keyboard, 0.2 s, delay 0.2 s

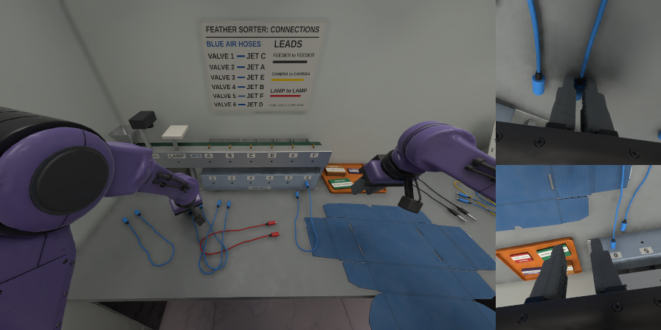R 332 351 335, -1 93 37, -100 0 -1, 30. L -227 534 396, -19 93 33, -86 0 -52, 13. Base. Head 0 38. Camera 551, 0 62 79, 100 0 0

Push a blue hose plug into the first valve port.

L> d4 r11 w6 e4 x13
